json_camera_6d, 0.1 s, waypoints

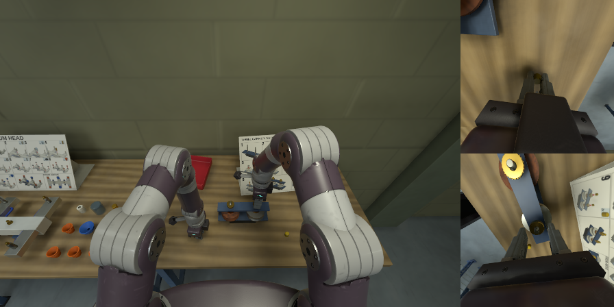R 111 193 785, 0 71 70, 13 -69 71, 43. L -130 344 818, 0 71 70, -13 70 -71, 17. Base. Camera 832, 0 -72 -70
{"right": {"position": [0.111, 0.193, 0.785], "rotation": [-0.992, -0.089, 0.090, 0.127, -0.694, 0.709], "gripper": 0.043}, "left": {"position": [-0.130, 0.344, 0.818], "rotation": [0.991, 0.093, -0.096, -0.134, 0.695, -0.706], "gripper": 0.017}, "base": [0.000, 0.000, 0.000]}

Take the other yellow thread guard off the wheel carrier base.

{"right": {"position": [0.111, 0.201, 0.792], "rotation": [-0.992, -0.090, 0.089, 0.127, -0.695, 0.708], "gripper": 0.043}, "left": {"position": [-0.130, 0.345, 0.819], "rotation": [0.992, 0.091, -0.093, -0.130, 0.697, -0.705], "gripper": 0.000}, "base": [0.001, 0.001, -0.001]}
